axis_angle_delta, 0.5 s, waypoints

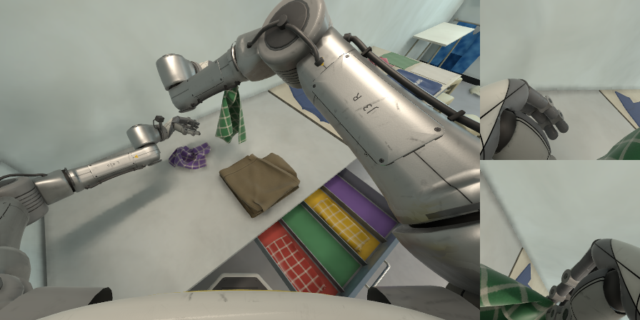R 765 45 1196, 20 -82 -53, 97 22 3, 0, tips 17 42 134, 27 54 136, 7 55 135, -12 51 131. L 734 195 1012, 19 -86 -47, -96 -27 11, 41, tips 14 -22 134, 25 -79 136, 7 -79 135, -11 -80 132. Base. Head 0 52. Camera 133 3 1552, 62 0 -79, 0 -100 0

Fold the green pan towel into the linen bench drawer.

right position: -0.3 0.0 0.0; rotation: -0.98 0.00 0.20 6.7; thumb: 0.2 2.0 -0.8; index: -0.5 -1.3 -0.5; middle: -0.1 -0.5 -0.3; ring: 0.0 0.1 0.1
left position: -0.4 -0.3 -0.4; rotation: -0.78 -0.63 0.00 0.7; gripper: 4.1; thumb: 0.0 0.0 0.0; middle: 0.0 0.1 0.0; ring: 0.0 0.0 0.0
base: 0.0 0.0 0.0
